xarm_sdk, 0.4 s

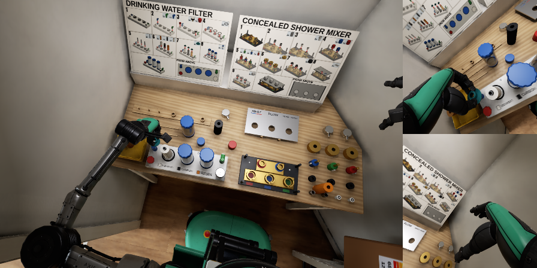R 585 -208 465, 21 0 -98, 98 0 21, 96, tips 15 -12 123, 21 106 124, 4 106 125, -13 107 122, -28 104 102. L 408 439 186, -27 -1 -96, -96 -7 27, 15, tips 15 -32 124, 24 -62 126, 6 -62 125, -10 -42 57, -22 -42 52. Base. Camera 204 191 1023, 30 9 -95, 25 -97 -1
right.set_servo_cartesian([585.2, -207.9, 465.4, 168.1, 0.2, 90.0])
right.set_gripper_position(850)
right.move_thumb(15.0, -12.0, 123.1)
right.move_index(21.1, 105.7, 124.2)
right.move_middle(4.0, 106.2, 125.3)
right.move_ring(-12.5, 106.7, 121.6)
right.move_little(-28.1, 104.4, 102.2)
left.set_servo_cartesian([407.7, 439.5, 185.5, 164.2, 0.4, -86.1])
left.set_gripper_position(137)
left.move_thumb(15.0, -31.5, 124.1)
left.move_index(23.9, -61.7, 125.7)
left.move_middle(6.1, -62.3, 125.2)
left.move_ring(-10.3, -42.4, 56.9)
left.move_little(-21.8, -41.6, 51.5)
base.move(0.0, 0.0, 0.0)

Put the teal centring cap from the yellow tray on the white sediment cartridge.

left.set_servo_cartesian([409.6, 403.0, 180.0, 159.9, -0.1, -86.0])
left.set_gripper_position(6)
left.move_thumb(16.0, -36.5, 123.1)
left.move_index(22.9, -58.6, 124.7)
left.move_middle(6.1, -59.8, 124.2)
left.move_ring(-10.6, -42.6, 56.7)
left.move_little(-21.4, -41.5, 51.6)
